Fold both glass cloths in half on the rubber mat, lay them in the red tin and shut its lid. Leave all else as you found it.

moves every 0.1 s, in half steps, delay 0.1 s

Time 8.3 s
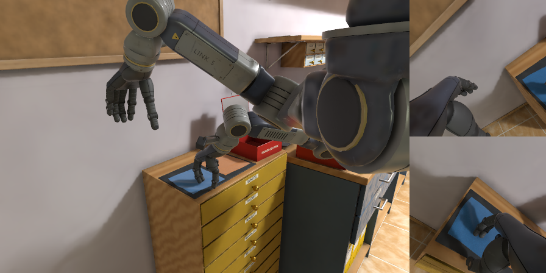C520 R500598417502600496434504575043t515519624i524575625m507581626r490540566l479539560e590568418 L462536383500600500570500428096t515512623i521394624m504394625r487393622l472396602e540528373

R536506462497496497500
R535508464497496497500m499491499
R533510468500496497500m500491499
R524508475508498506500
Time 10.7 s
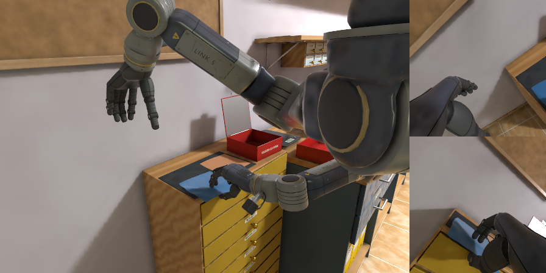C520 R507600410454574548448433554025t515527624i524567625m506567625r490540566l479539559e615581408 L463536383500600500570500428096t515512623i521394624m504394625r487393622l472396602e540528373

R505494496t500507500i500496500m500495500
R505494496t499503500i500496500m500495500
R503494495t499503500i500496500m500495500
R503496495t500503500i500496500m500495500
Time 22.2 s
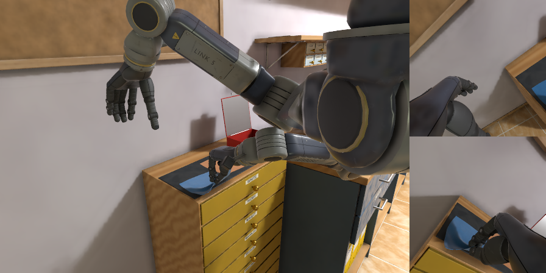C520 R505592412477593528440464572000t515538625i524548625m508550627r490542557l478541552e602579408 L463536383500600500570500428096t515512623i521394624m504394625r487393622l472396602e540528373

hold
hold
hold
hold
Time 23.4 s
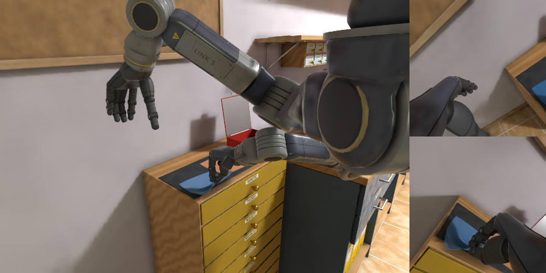C520 R505592412477593528440464572000t516538625i524548625m508550627r490542557l478541552e602579408 L463536383500600500570500428096t515512623i521394624m504394625r487393622l472396602e540528373

hold
hold
hold
hold
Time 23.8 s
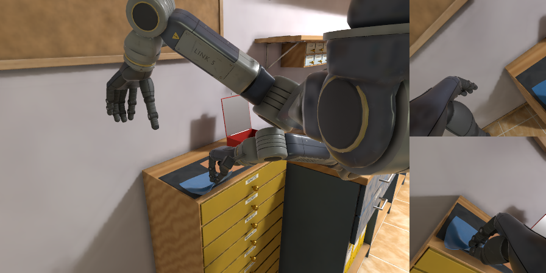C520 R505592412477593528440464572000t516538625i524548625m508550627r490542557l478541552e602579408 L463536383500600500570500428096t515512623i521394624m504394625r487393622l472396602e540528373

hold
hold
hold
hold
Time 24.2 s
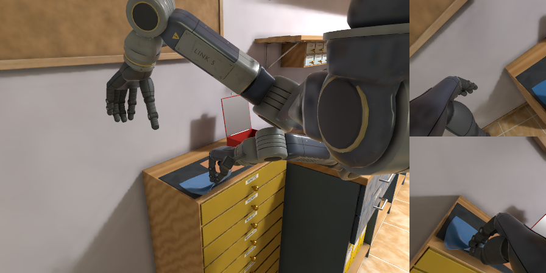C520 R505592412477593528440464572000t516538625i524548625m508550627r490542557l478541552e602579408 L463536383500600500570500428096t515512623i521394624m504394625r487393622l472396602e540528373

hold
hold
hold
hold
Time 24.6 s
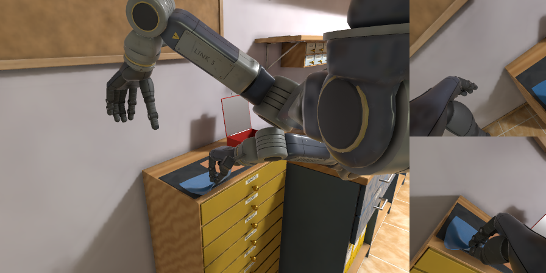C520 R505592412477593528440464572000t516538625i524548625m508550627r490542557l478541552e602579408 L463536383500600500570500428096t515512623i521394624m504394625r487393622l472396602e540528373

hold
hold
hold
hold
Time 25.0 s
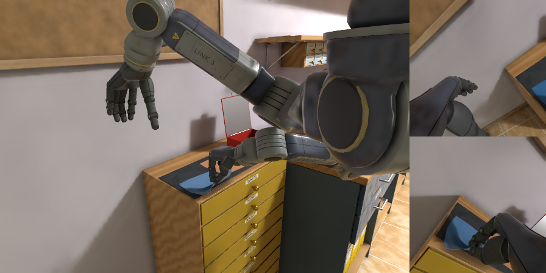C520 R505592412477593528440464572000t516538625i524548625m508550627r490542557l478541552e602579408 L463536383500600500570500428096t515512623i521394624m504394625r487393622l472396602e540528373

hold
hold
hold
hold
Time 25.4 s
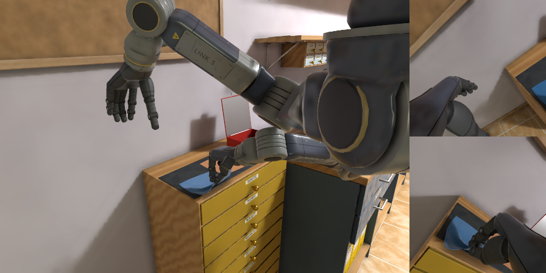C520 R505592412477593528440464572000t516538625i524548625m508550627r490542557l478541552e602579408 L463536383500600500570500428096t515512623i521394624m504394625r487393622l472396602e540528373

hold
hold
hold
hold
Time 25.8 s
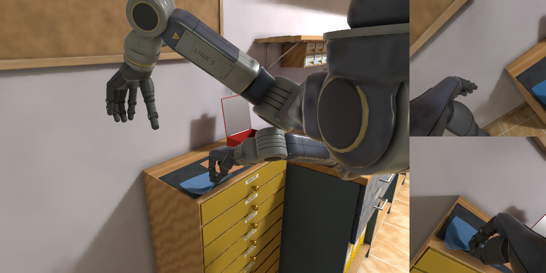C520 R505592412477593528440464572000t516538625i524548625m508550627r490542557l478541552e602579408 L463536383500600500570500428096t515512623i521394624m504394625r487393622l472396602e540528373

hold
hold
hold
hold
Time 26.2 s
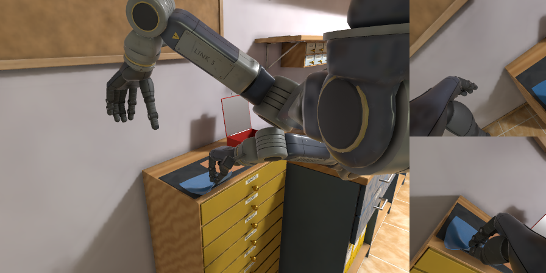C520 R505592412477593528440464572000t516538625i524548625m508550627r490542557l478541552e602579408 L463536383500600500570500428096t515512623i521394624m504394625r487393622l472396602e540528373

hold
hold
hold
hold
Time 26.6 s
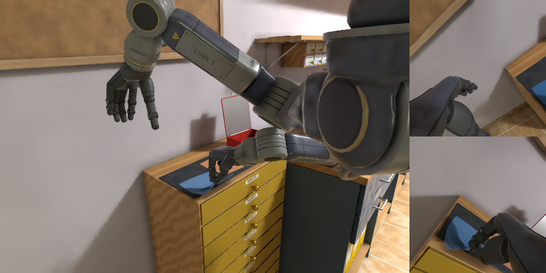C520 R505592412477593528440464572000t516538625i524548625m508550627r490542557l478541552e602579408 L463536383500600500570500428096t515512623i521394624m504394625r487393622l472396602e540528373

hold
hold
hold
hold
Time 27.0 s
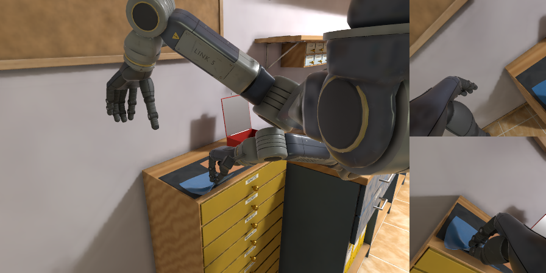C520 R505592412477593528440464572000t516538625i524548625m508550627r490542557l478541552e602579408 L463536383500600500570500428096t515512623i521394624m504394625r487393622l472396602e540528373

hold
hold
hold
hold
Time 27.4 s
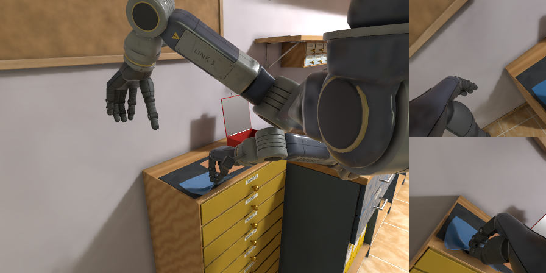C520 R505592412477593528440464572000t516538625i524548625m508550627r490542557l478541552e602579408 L463536383500600500570500428096t515512623i521394624m504394625r487393622l472396602e540528373

hold
hold
hold
hold
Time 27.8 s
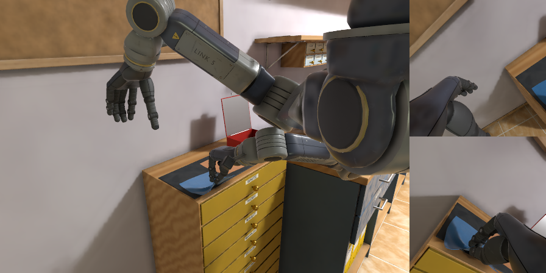C520 R505592412477593528440464572000t516538625i524548625m508550627r490542557l478541552e602579408 L463536383500600500570500428096t515512623i521394624m504394625r487393622l472396602e540528373

hold
hold
hold
hold
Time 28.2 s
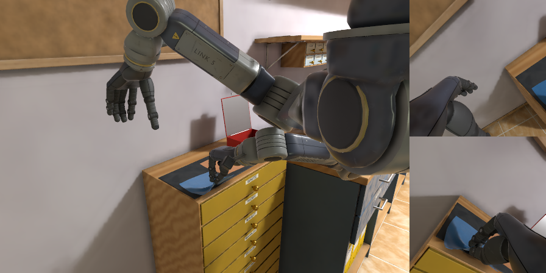C520 R505592412477593528440464572000t516538625i524548625m508550627r490542557l478541552e602579408 L463536383500600500570500428096t515512623i521394624m504394625r487393622l472396602e540528373

hold
hold
hold
hold
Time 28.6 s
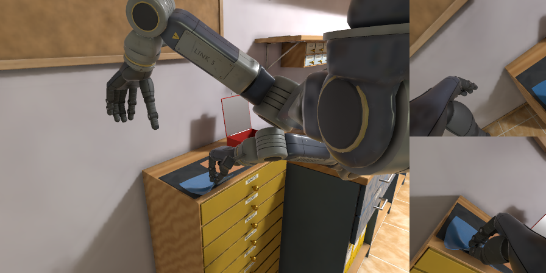C520 R505592412477593528440464572000t516538625i524548625m508550627r490542557l478541552e602579408 L463536383500600500570500428096t515512623i521394624m504394625r487393622l472396602e540528373

hold
hold
hold
hold
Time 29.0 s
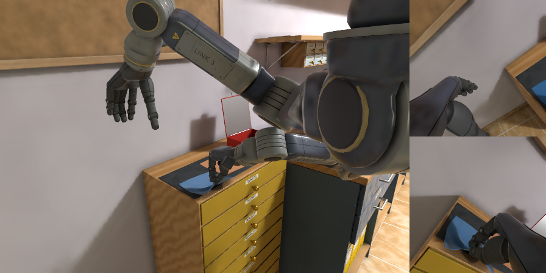C520 R505592412477593528440464572000t516538625i524548625m508550627r490542557l478541552e602579408 L463536383500600500570500428096t515512623i521394624m504394625r487393622l472396602e540528373

hold
hold
hold
hold
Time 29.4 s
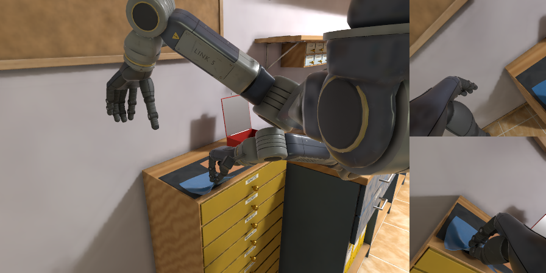C520 R505592412477593528440464572000t516538625i524548625m508550627r490542557l478541552e602579408 L463536383500600500570500428096t515512623i521394624m504394625r487393622l472396602e540528373

hold
hold
hold
hold
